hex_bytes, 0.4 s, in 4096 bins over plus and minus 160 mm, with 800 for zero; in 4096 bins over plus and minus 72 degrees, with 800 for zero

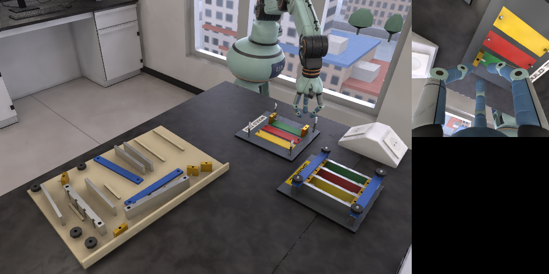R 378 619 1030, 6 100 -6, -75 8 65, 30, tips 0 -23 146, 20 11 147, -20 11 147. Base. Camera 733, 0 58 82, 100 0 0

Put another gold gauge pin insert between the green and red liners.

7FB8067FF7F8800800C9B8008008008008008008008008004238027F5
